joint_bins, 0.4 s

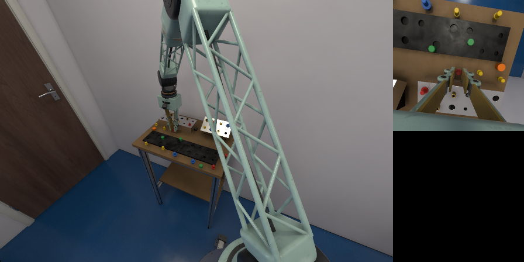R joints -3 41 96 0 43 48, 842 49 925, 0 0 -100, 71 71 0, 23. Torso joints 82. Base. Head -21 39. Camera 60 179 1523, 72 -28 -63, -36 -93 0

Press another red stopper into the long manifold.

128 129 128 128 127 128 34 128 128 128 128 128 128
